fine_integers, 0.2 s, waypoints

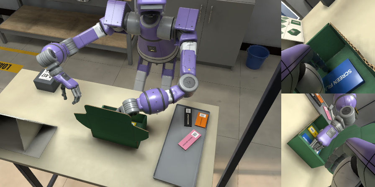R 542 -280 990, 35 -1 -94, 2 100 0, 43, tips 15 18 124, 21 75 125, 4 76 125, -12 76 122. L 539 -85 819, 12 -3 -99, 3 100 -3, 45, tips 15 -6 124, 15 -87 126, 6 -44 74, -10 -40 66. Base. Camera 1225 286 1916, -64 -20 -74, -28 96 -2
54238,-28033,99026,321,27822,-76,4265,1490,1777,12430,2100,7529,12511,379,7554,12516,-1210,7597,12167,53893,-8467,81898,497,30238,-460,4473,1468,-580,12438,1538,-8733,12559,643,-4373,7381,-980,-4010,6568,0,0,0

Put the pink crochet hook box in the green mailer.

54239,-28035,99025,321,27822,-76,4275,1525,1841,12398,2098,7543,12512,379,7573,12603,-1212,7581,12164,53800,-8431,82998,498,30238,-460,4490,1466,-612,12439,1542,-8754,12559,644,-4381,7349,-985,-4071,6547,-22,-13,0
